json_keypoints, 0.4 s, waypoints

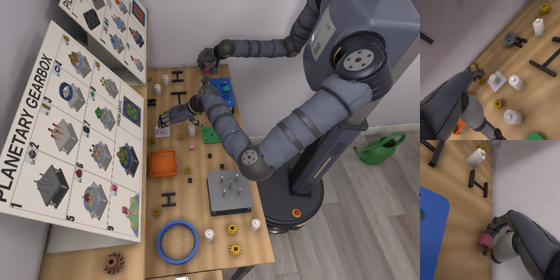R 487 -289 827, -10 -36 -93, 96 -27 0, 21, tips 15 29 124, 24 65 126, 6 65 125, -10 41 64, -21 40 58. L 551 111 872, 0 0 -100, -100 0 0, 96, tips 16 30 113, 21 -123 113, 4 -124 115, -12 -124 110, -29 -120 90. Base. Camera 399 740 1710, 3 -56 -83, -99 -10 3
{"right": {"points": [498.8, -245.9, 938.0, 467.0, -283.9, 826.8, 506.9, -294.9, 826.8], "thumb": [15.1, 29.0, 124.1], "index": [23.7, 65.2, 125.6], "middle": [6.5, 65.5, 125.4], "ring": [-10.2, 40.5, 64.2], "little": [-21.4, 39.6, 57.9]}, "left": {"points": [551.1, 110.8, 991.9, 493.0, 111.2, 871.9, 609.0, 111.4, 871.8], "thumb": [15.5, 29.8, 112.5], "index": [21.3, -123.3, 112.6], "middle": [4.2, -123.8, 114.6], "ring": [-12.1, -124.0, 110.3], "little": [-28.9, -119.8, 89.6]}, "base": [0.0, 0.0, 0.000]}

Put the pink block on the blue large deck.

{"right": {"points": [493.3, -209.2, 999.3, 470.0, -247.4, 887.2, 496.0, -251.8, 886.4], "thumb": [16.9, 45.2, 119.4], "index": [22.7, 55.2, 122.6], "middle": [5.5, 56.5, 121.4], "ring": [-10.1, 40.1, 60.2], "little": [-20.4, 40.6, 54.7]}, "left": {"points": [551.3, 112.9, 991.7, 493.4, 111.8, 871.7, 609.4, 112.7, 871.7], "thumb": [15.5, 29.7, 112.5], "ring": [-12.0, -124.2, 110.2], "little": [-28.6, -119.7, 89.7]}, "base": [0.1, 0.0, 0.000]}
